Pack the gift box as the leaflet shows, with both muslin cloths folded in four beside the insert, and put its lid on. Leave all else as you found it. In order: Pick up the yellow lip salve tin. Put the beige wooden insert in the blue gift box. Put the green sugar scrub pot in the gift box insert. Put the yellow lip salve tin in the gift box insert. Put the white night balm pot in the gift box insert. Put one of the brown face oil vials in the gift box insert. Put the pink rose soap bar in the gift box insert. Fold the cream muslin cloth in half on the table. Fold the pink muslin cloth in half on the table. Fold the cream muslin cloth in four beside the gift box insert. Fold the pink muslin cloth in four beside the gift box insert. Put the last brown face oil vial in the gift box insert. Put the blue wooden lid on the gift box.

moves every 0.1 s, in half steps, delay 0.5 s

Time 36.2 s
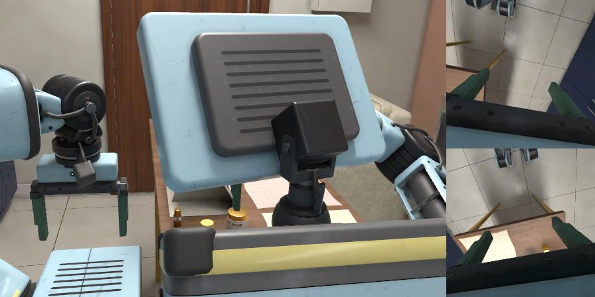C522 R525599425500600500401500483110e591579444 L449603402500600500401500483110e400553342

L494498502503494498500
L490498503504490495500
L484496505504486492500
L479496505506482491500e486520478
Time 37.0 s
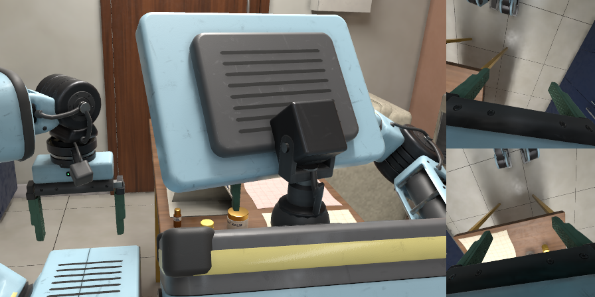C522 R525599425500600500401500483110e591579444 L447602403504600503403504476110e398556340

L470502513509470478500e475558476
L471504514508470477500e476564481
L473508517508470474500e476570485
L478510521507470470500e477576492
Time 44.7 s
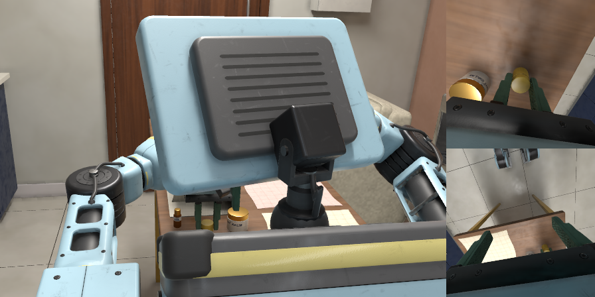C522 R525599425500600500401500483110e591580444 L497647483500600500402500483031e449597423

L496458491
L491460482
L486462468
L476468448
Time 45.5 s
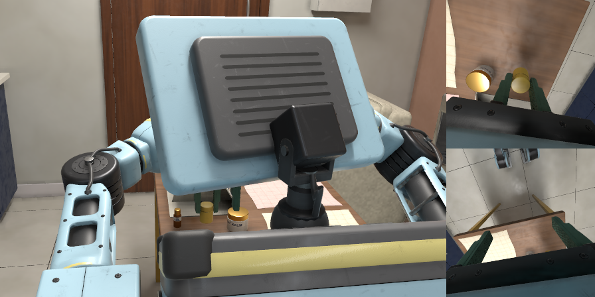C522 R525599425500600500401500483110e591580444 L495630479499600500402500483031e446589422

L467480425e441468457
L466480423e441470454
L464482422e444484455
L464482422e445492453
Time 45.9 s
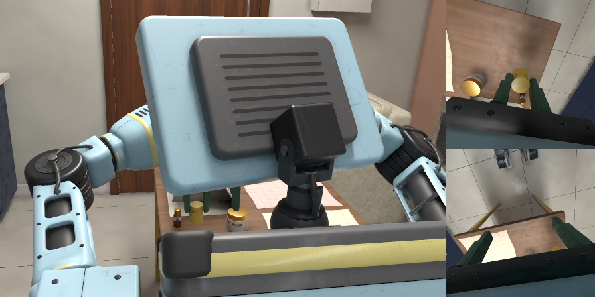C522 R525599425500600500401500483110e591580444 L488626463500600501402500483031e430588415

L464484422e448496454
L466480423e451494451
L465482426e456494451
L470484435
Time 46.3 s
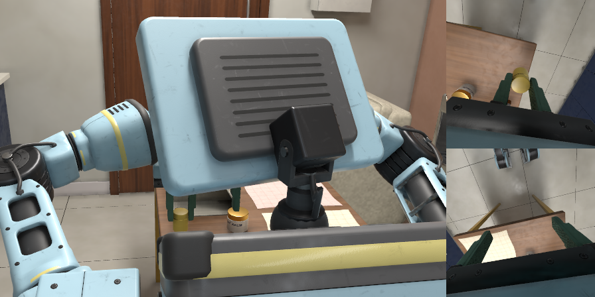C522 R525599425500600500401500483110e591580444 L481621447500600501402500483031e417583406

L476484448
L486492471
hold
L500500500
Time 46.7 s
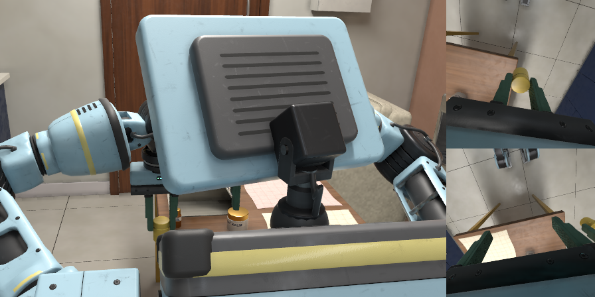C522 R525599425500600500401500483110e591580444 L474618432500600501402500483031e407582395

hold
hold
B500497500
B500490500
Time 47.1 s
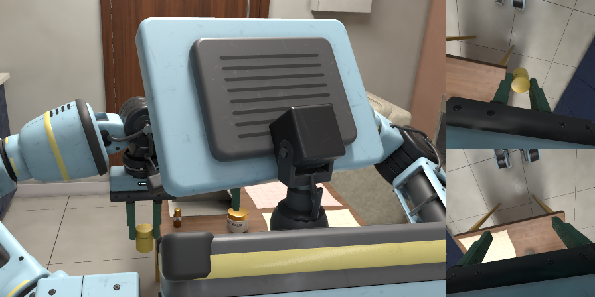C522 R525599425500600500401500483110e591580444 L469615423500600500402500483031e403581390

B500483500
B500477500
B500472500
B500468500
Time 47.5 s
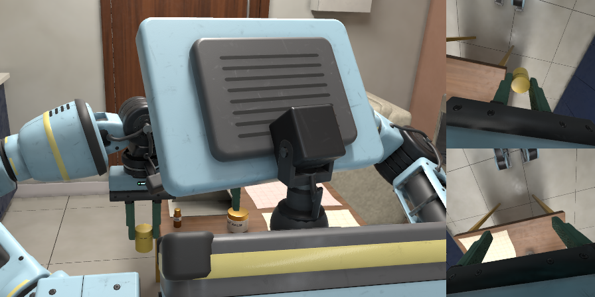C522 R525599425500600500401500483110e591580444 L470616423500600500402500483031e403581390

B500467500
B500466500
B500467500
B500470500
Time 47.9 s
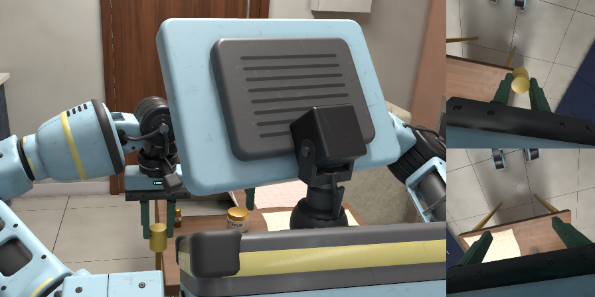C522 R536599427500600500401500483110e600580445 L481616425500600500402500483031e413581392

B500474500
B500479500
B500485500
B500491500
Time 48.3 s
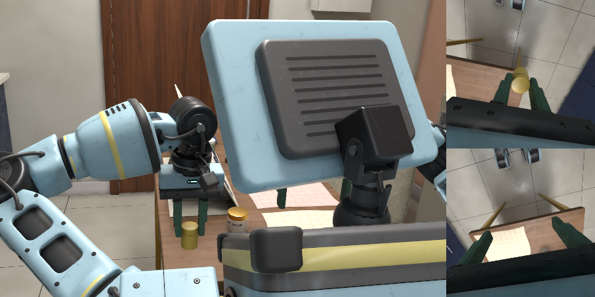C522 R551599429500600500401500483110e615580448 L495616427499600500402499483031e427581394

hold
B500498503
B500496506
B500492509
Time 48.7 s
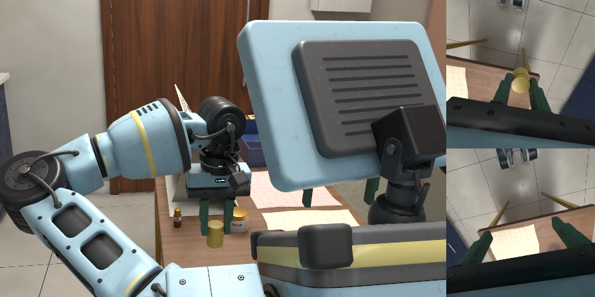C522 R559599431500600500401500483110e624580449 L504615429499600500402499483031e436581396

B500489512
B500486515
B500483518
B501481521
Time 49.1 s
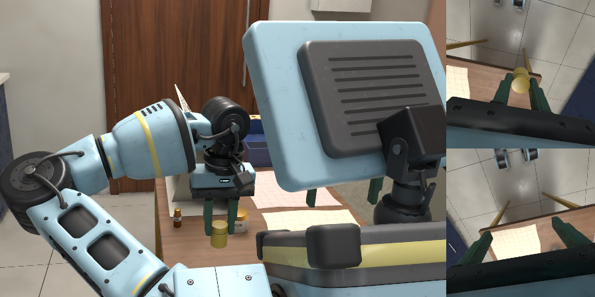C522 R559599431500600500402500482110e625580450 L503616428500600500402500482031e437581395

B501479524
B501476526
B500474529
B500472531
